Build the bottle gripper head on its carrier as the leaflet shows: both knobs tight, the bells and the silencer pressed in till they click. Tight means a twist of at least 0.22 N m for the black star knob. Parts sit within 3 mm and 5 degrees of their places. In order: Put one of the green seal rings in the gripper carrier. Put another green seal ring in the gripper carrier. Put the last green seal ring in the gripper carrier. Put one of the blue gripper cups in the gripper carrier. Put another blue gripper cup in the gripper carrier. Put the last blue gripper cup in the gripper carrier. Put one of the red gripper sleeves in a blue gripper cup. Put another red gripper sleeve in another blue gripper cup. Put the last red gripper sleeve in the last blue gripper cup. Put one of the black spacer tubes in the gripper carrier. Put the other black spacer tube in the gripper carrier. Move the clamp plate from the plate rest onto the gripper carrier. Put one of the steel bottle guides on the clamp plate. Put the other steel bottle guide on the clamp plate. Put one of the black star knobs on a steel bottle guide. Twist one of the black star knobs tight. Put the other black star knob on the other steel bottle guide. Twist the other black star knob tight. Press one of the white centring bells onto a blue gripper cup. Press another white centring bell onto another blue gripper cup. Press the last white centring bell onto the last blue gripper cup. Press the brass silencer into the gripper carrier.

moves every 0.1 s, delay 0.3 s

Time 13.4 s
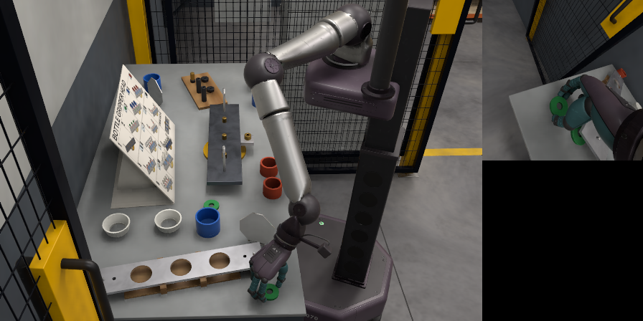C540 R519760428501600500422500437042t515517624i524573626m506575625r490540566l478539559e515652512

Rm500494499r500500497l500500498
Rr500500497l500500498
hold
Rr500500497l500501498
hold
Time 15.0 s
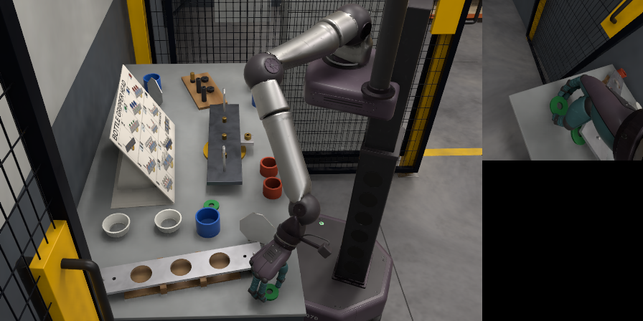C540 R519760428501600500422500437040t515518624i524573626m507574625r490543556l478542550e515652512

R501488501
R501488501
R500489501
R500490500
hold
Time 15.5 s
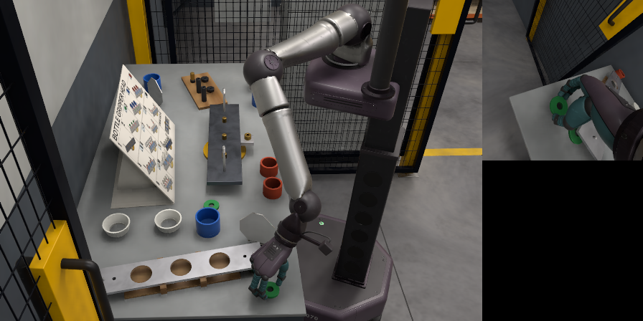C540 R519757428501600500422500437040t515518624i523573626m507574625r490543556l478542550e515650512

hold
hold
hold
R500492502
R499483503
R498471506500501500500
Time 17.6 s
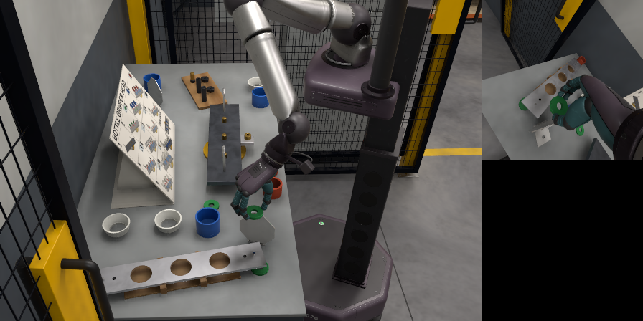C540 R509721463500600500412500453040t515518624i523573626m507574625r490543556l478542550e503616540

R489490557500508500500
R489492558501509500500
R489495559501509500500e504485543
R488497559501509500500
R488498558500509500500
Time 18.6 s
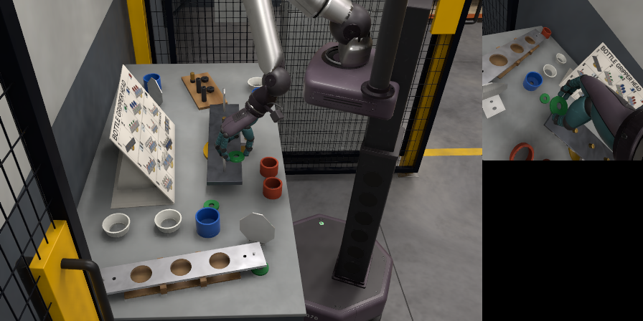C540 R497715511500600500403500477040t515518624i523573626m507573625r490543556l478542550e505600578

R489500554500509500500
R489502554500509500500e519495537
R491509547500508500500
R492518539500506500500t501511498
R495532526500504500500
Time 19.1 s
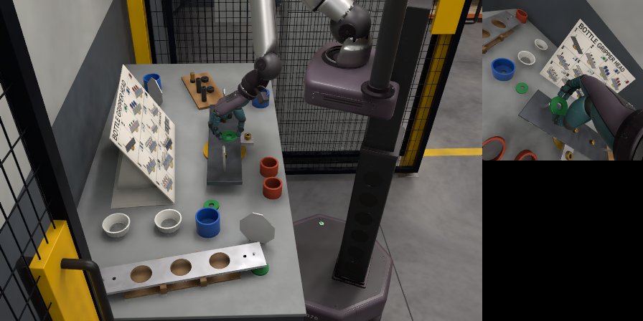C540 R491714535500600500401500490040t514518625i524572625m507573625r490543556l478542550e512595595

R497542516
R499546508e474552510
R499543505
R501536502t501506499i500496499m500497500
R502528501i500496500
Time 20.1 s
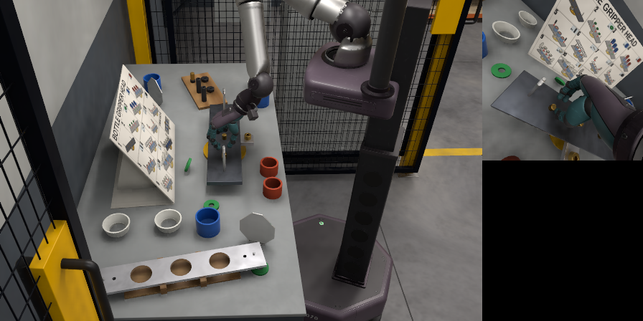C540 R487735549501600500400501497022t515529624i524565625m507566625r490541561l479540555e505617607

Rt500505500i500494500m500495500
Rt500504500i500495500m500495500
Rt500505500i500494500m500495500
Rt500505500i500494500m500495500
Rt500505500i500494500m500495500
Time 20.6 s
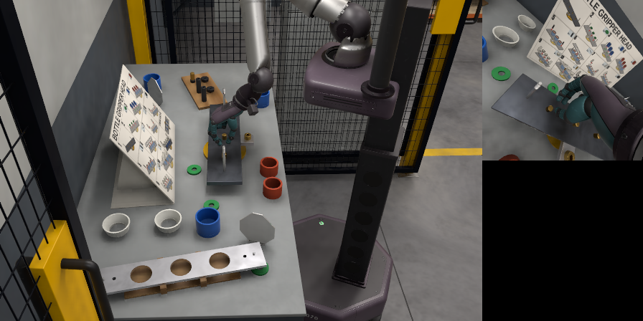C540 R487733549501600500400501497011t515534625i524558626m507559625r490541566l479539559e507612607

Rt499502500i500499500
Rt499489502i501514503m499492492
Rt499471503i499533503m498486475
Rt500459500i493545499m499489460
Rt501463497i493536496m500498463
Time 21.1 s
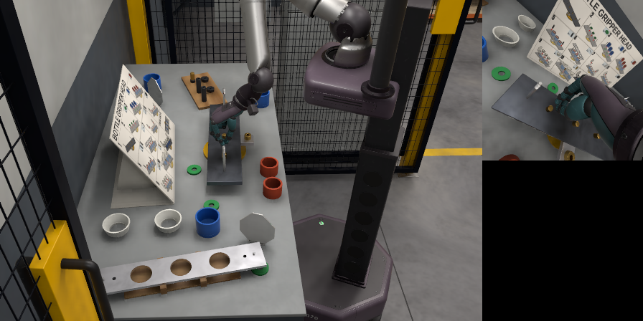C540 R487733549501600500400501497000t515539625i524552626m506552625r490541566l479539559e507612607

Rt501474496i495522495m501504476
Ri496509497m501504490
hold
hold
R499500500500497500500t499514501i499489501
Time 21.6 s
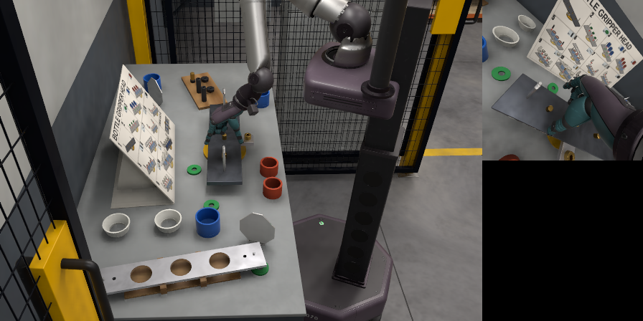C540 R487733549501600500400501497068t515490624i518603625m505542576r490541566l479539559e507612607

R496500500500493500500t500516500
R491500500500488500500t500515497i500487500e506496508
R487500500500484500500t500511490i500488489
R484500501500482500500t500505493i500494494
R484501501499481500500t500503494i500496492
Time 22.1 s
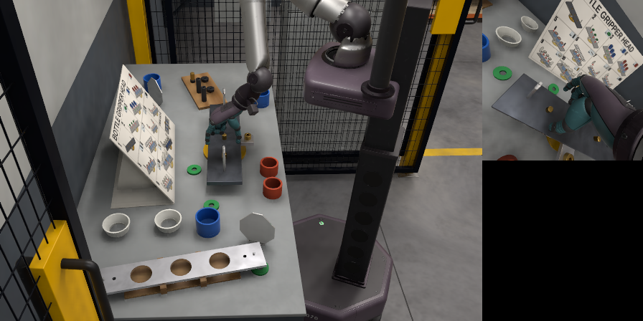C540 R487733548501600500400501493052t515502624i515594625m506543575r490541566l479539559e507612607

R484501501499481500500t500503498i500499500m500500499
R484501500499480500500t500506498i501494500m500500497r500500498l500500498
R484500500500480501500t497500499i500499498m500501500r500500501l500500501
R484500501500480501500t500498499m500500501r500500501l500500501
R485500501500481501500l500500501
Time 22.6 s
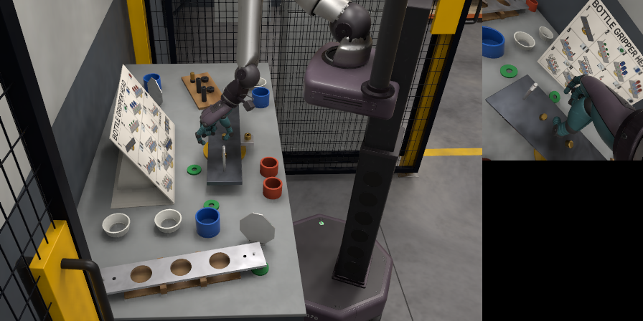C540 R480734548501600500406501467037t515512615i515583617m506543574r490541566l479539559e510609610

R485499502499481500500
R485499502499481500500
R485499502499481500500
R485499501500480500500
R485499500500480500500
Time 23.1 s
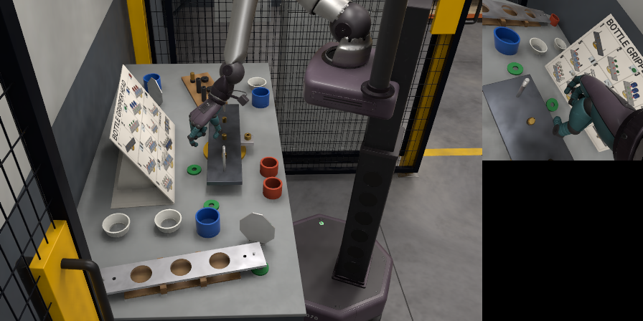C540 R472734548501600500419501441037t515511613i515583615m506543575r490541566l479539560e511609612

R485500500500481500500
R486502501500482500500
R488508501500485500500
R490515500499488500500
R494525500
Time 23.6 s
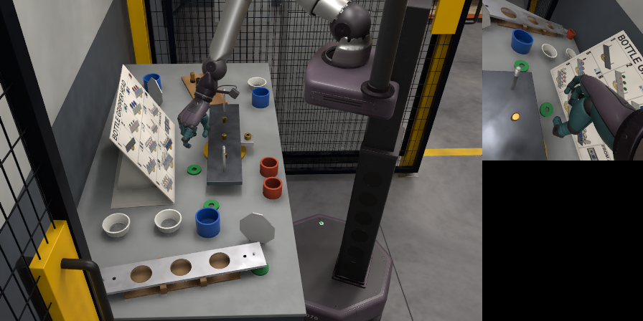C540 R466734549501600500440501420037t515511613i515583615m506543575r490541566l479539560e512611615

R497533500
R500538501500499501500
R501538501
R502533500
R503525499
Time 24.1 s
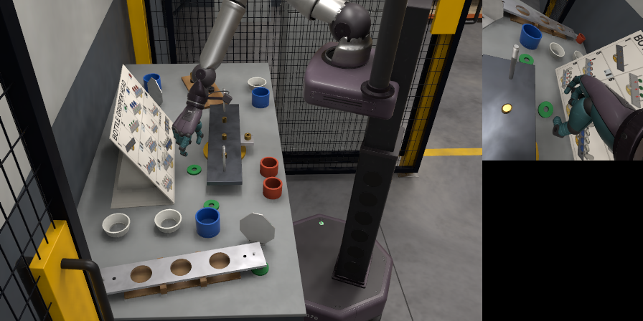C540 R462743549501600500451500413037t515511613i515583615m506543575r490541566l479539560e509622617

R502515499
hold
hold
hold
hold
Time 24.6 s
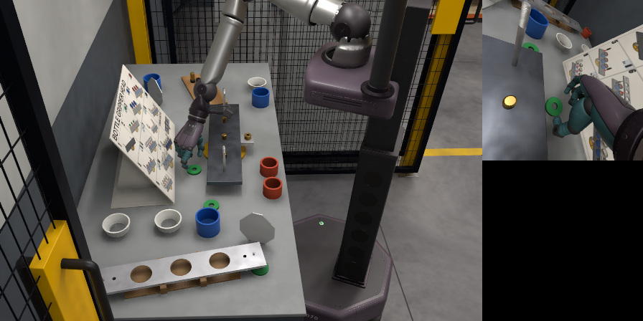C540 R462755548500600500451500413037t515511613i515583615m506543575r490541566l479539560e506634618

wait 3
R502501500
R502504500
R502506500
R501507500
R501508499
R502508499
R501507499
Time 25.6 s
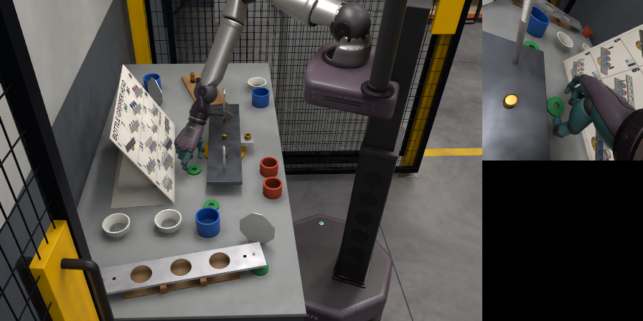C540 R462757548500600500451500413037t515511613i515583615m506543575r490541566l479539560e506636618

R501506499
R500505499
R500504500
hold
R501502501
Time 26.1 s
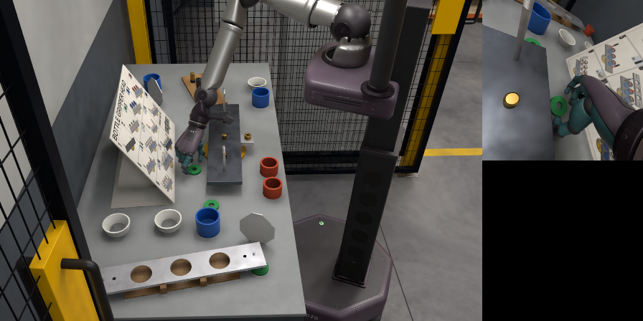C540 R462760548500600500451500413037t515511613i515583615m506543575r490541566l479539560e506639618

R501502500
R500503500
R500504500
R501504500
R502504500
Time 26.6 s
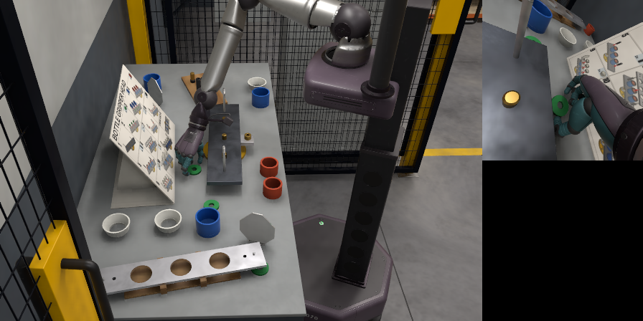C540 R462762548500600500451500413037t515511613i515583615m506543575r490541566l479539560e505641618

R502503500
R501499500
hold
hold
hold
hold
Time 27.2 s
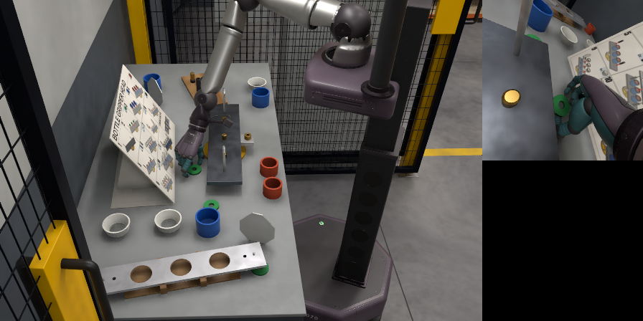C540 R462763548500600500451500413037t515511613i515583614m506543575r490541566l479539560e505642618

hold
Rt500501499i500498497
R501499501t500502499i500499500
Rt500505500i501496500m500500498r500500498l500500498
Rt500500499i500500499m500500499r500499500l500500499
Rt500500499i500500499l501500500
Rt500502499i500498499m500500499r500500499l500500499
Rt500504499i500496499m500500497r500500497l501500497
hold
Rt500499497i500501498m500500502r500500502l500500502
R501500500t500499500i500501500m500500502r500501502l500500503
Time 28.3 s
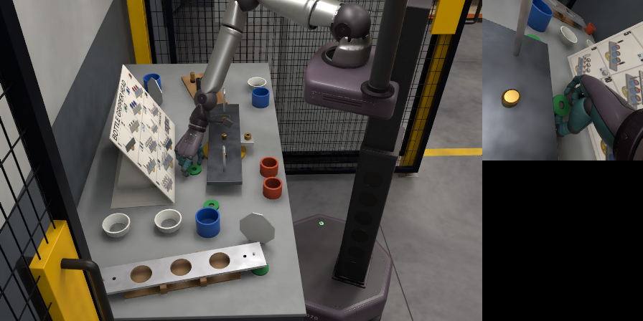C540 R462763548500600500451500413032t515514612i515579612m506543573r490540565l479539558e505642618

R501501500t500497500i500503499m500500502
Rt500499500i500500499m500500501r500500501
R501501501t500503499i500497499m500500498r500500498l500501498
Rm500500497r500500497l500500497
R502501501t500499500i500502500m500500501r500500501l500500501
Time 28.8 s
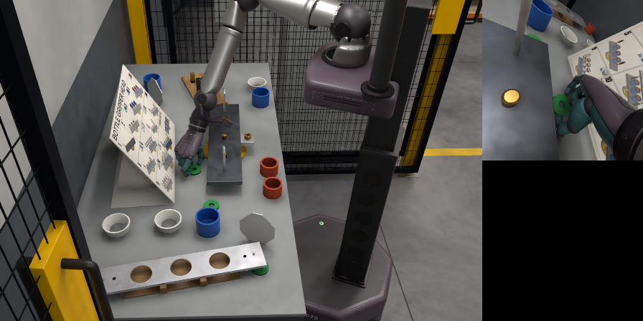C540 R462763548500600500451500413032t515514611i515579611m506543573r490541565l479539559e505642618

Rt501500500i500500499m500500502r500500501l500500501
R501501500t500502500i500498499m500500498r500501498l500501499
R501501500r500500497
Rr500500497l501500498
R501501500m500500497r500500497l500500498
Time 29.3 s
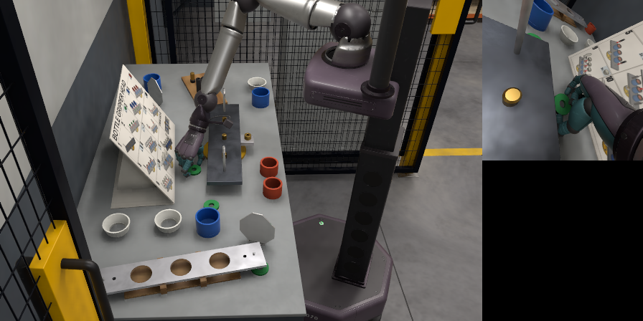C540 R462764548500600500451500413030t516516610i516577610m506543573r490540565l479539559e505643618

Rm500500497l500500498
Rm500500497r500500497l500500498
Rt500502499m500500497r500501498l500501498
R501500500m500501498
Rr500501499l500501498
Ri500499499
R501500500t501502500r499501499
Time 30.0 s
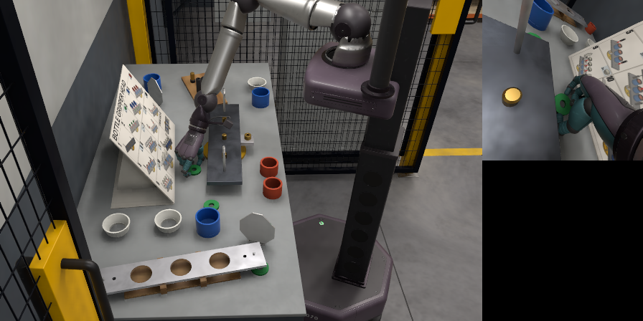C540 R462764548500600500451500413028t515517609i516576609m506544565r490541558l478541553e505643618

hold
Rt501504497i500497498
Rt501502498i501498499l500500501
Ri500499499m500500501r500499501l501499502
Rt500501499m500500503r500499503
Rm500499504r500499503l501499503
Ri500498499r500499503
R501500501t500503500i501496499m501500500r500500501l500500501
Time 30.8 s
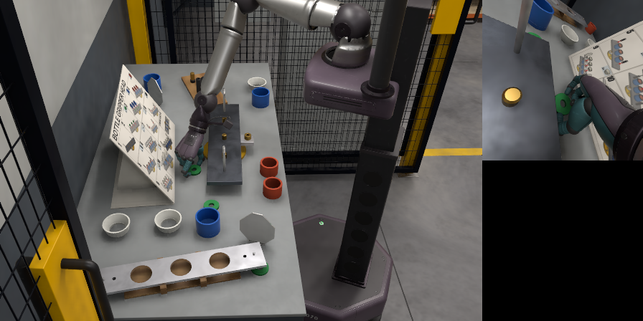C540 R462764548500600500451500413028t516517607i516576608m506544565r490542558l478541553e505644618

Rm500501498r500501498l500501499
R501501501t500504499i501495499m500500497l500501498
R501501500m500500497r500501497
Rl500500498
Rm500501499
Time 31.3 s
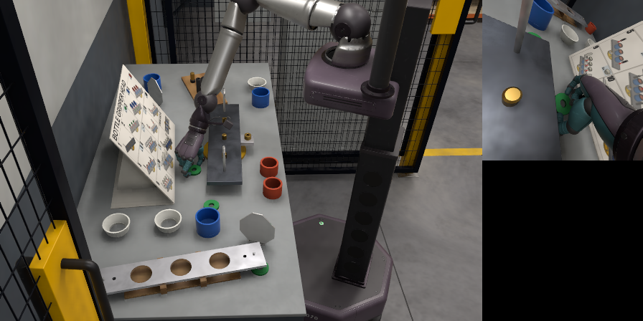C540 R462764548500600500451500413028t516517607i516576607m507544568r490541561l479540555e505644618

hold
hold
hold
R501501500
hold
R501500500
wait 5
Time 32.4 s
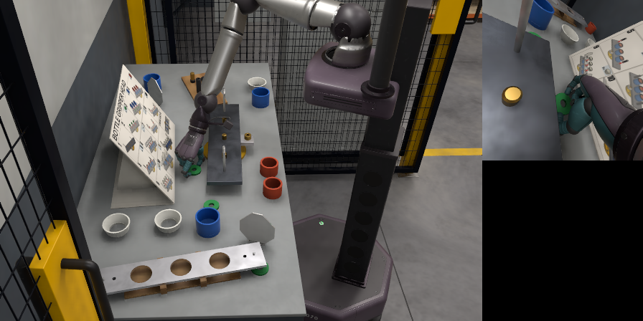C540 R462765548500600500451500413028t516518607i517576607m506545565r490542558l478541552e505644618

R501499501
R502497501
R502494501
R502492500
R501490500
R500490501
R500489501
R501490500
R502492500
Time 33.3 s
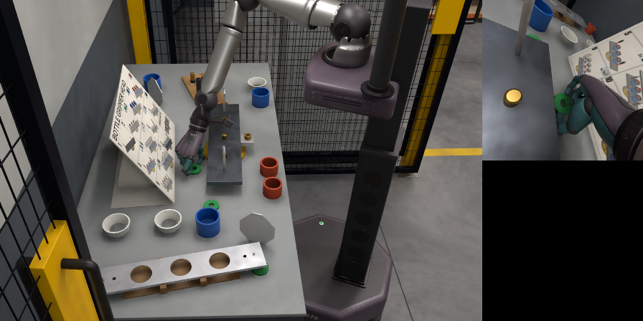C540 R462763548500600500451500413027t516518607i517575607m506545565r490542558l478541552e505642618

hold
hold
hold
R500494500
R500488499500501500500
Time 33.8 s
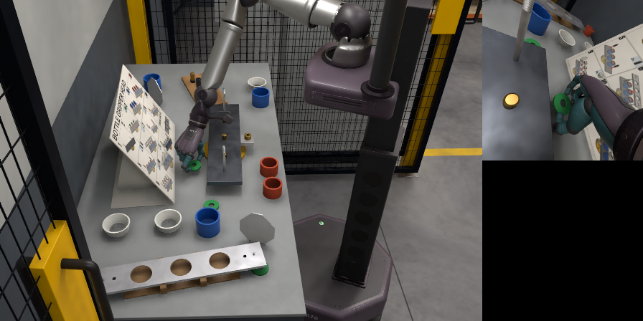C540 R462759548500600500451500413027t516518607i517575607m506545565r490542558l478541552e506639618

R500479499
R501473500500502500500
R502469501
R503468501500502500500
R507472501500503500500
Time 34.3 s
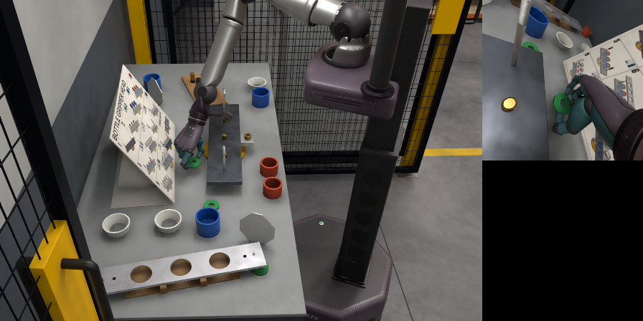C540 R462755547500600500450500413027t516518607i517575607m506545565r490542558l478541552e506635617

R512477501500505500500
R519485502500507500500
R525491502500508500500
R531496502500509500500
R533498502500509500500
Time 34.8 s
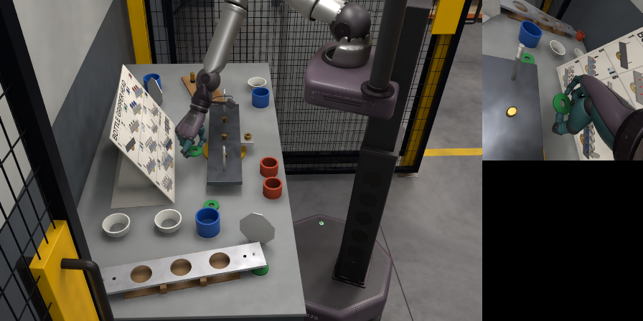C540 R464743548500600500446500416027t516518607i517575607m506545565r490542558l478541552e508623617

R535499501500510500500
R536499500500510500500
R535499500500510500500
R532500501500509500500e505503508
R523504501500506500500
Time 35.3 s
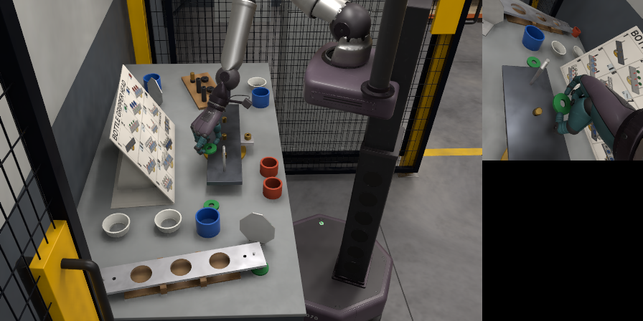C540 R477742548500600500435500424027t516518607i517575607m506545565r490542558l478541552e511619619

R514509501
R506508501
hold
hold
hold
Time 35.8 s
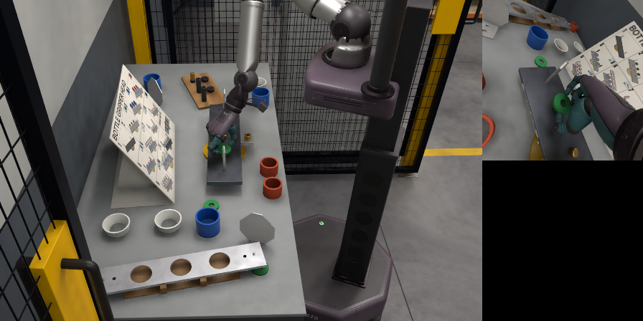C540 R487744549500600500428500431027t516518607i517575607m506545565r490542558l478541552e513621622

hold
R500501501
R500503502500501500500
R501504502
R501504502
R501504501500500500500
R501504501
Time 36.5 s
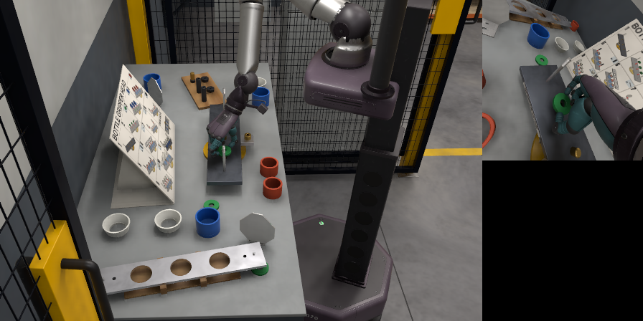C540 R487745549500600500428500431027t516518607i517575607m506545565r490542558l478541552e512622622

R502504500
R502504500
R502505500
R501505500
R501504500
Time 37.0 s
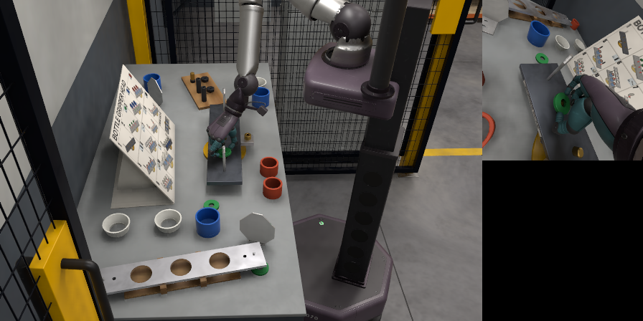C540 R487747549500600500428500431027t516518606i517575607m506545565r490542558l478541552e512624623

R501499500
hold
hold
hold
hold
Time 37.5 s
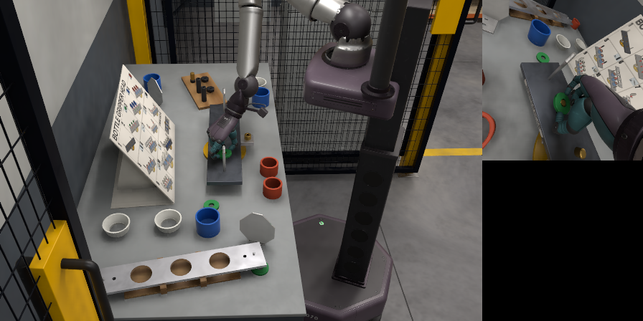C540 R487748549500600500428500431027t517518606i517575607m506545565r490542558l478541552e511626623

hold
R501499500500500501500
R502500500502500506500
R503500500503500512500
R504501500503500511500
R503502500
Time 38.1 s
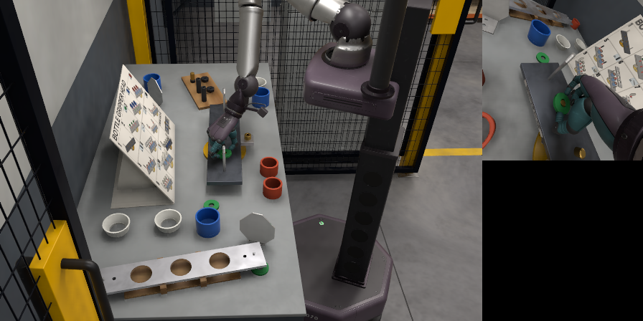C540 R487748549500600500428500431027t517518606i517575607m506545565r490542558l478541552e512625623

R502503500
R502503500
R501504500
R501504500
R501505500
